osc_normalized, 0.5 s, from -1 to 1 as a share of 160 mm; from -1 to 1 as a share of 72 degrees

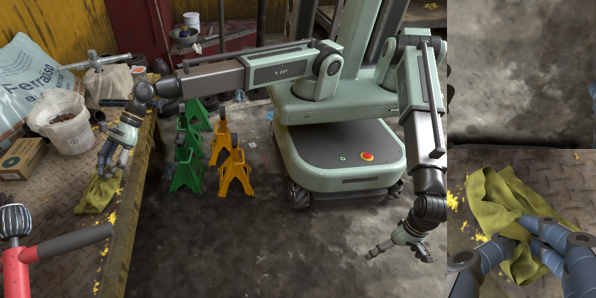R 391 -852 486, 61 -48 -63, -64 -76 -4, 0, tips 0 -5 147, 12 6 147, -12 7 148. L 566 -18 196, 0 0 -100, 0 -100 0, 126, tips 0 75 145, 12 -74 147, -12 -74 147. Camera 916 -546 1024, -73 3 -68, 8 100 -4

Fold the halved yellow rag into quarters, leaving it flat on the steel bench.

[-0.005, -0.008, -0.003, -0.024, 0.041, 0.022, 1.00, 0.000, 0.000, 0.000, 0.000, 0.000, 0.000, 0.000, 0.000, 0.000, 0.000, 0.000, 0.000, 0.000, 0.000, 0.000, -1.00, 0.000, 0.000, 0.000, 0.000, 0.000, 0.000, 0.000, 0.000, 0.000]
